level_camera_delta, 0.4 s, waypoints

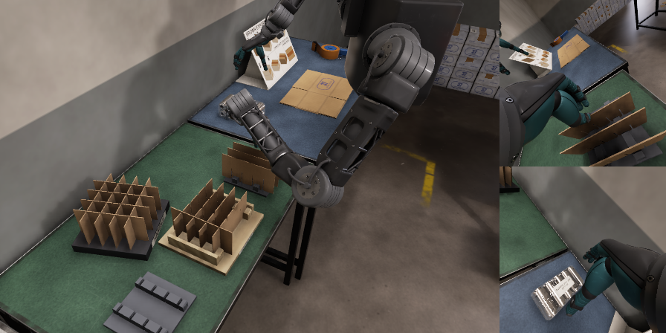R 27 631 1393, 0 100 0, -100 0 3, 96, tips 15 -12 123, 21 106 124, 4 106 125, -13 107 122. L 56 736 1022, 0 100 0, -45 0 -89, 14, tips 15 -32 125, 24 -61 126, 7 -61 126, -10 -40 66. Camera 1678, 2 64 77, 100 -3 0

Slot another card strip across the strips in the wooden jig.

R500500500500500500500 L501521500500500500501t500500500i500500500m500499500r500500500
